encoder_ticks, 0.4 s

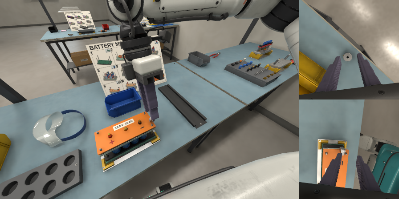R joints 122 22 -103 99 -47 96 -27, 336 -83 172, -28 -11 -95, -94 -15 30, 37. L joints 110 69 -120 46 -77 87 -53, 438 668 46, 0 0 -100, 46 89 0, 41. Torso joints 305. Base. Camera 148 -23 426, 68 -20 -71, -28 -96 0
3436,2293,876,3172,1514,3145,1743,37,3302,2828,681,2566,1174,3039,1446,41,305,0,0,2048

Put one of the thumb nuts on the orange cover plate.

3457,2229,780,3077,1597,3170,2063,40,3301,2827,681,2564,1175,3039,1445,41,306,0,0,2048
